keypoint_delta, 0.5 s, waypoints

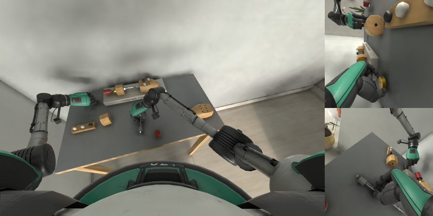R -127 573 299, -1 100 -1, -99 -1 -15, 3, tips 16 35 125, 24 54 125, 6 52 126, -9 40 58, -21 40 53. L -440 574 435, 0 73 68, -100 0 0, 19, tips 16 -23 124, 16 -69 126, 7 -45 63, -10 -43 56, -22 -41 51. Base. Head 0 54. Camera 1391, 0 83 55, 100 0 0

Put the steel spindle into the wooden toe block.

R524414510496501495505501506t501511497i499495499m500493497r499501499l500502498 L532418492520499501489499500t501478494i503521493m500500500r500500500l501501500 B500500500
